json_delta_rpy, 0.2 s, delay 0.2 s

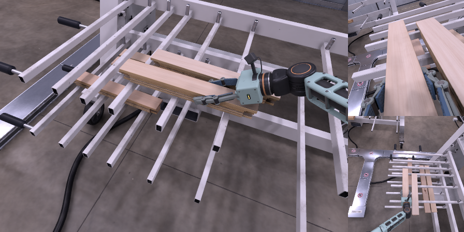R 574 538 258, 0 86 -51, 100 0 1, 65. Camera 27 466 744, 63 19 -75, 36 -93 7

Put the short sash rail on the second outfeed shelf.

{"arm": {"rotation": {"roll": -0.2, "pitch": 0.0, "yaw": 0.0}, "grip": 0.62}}
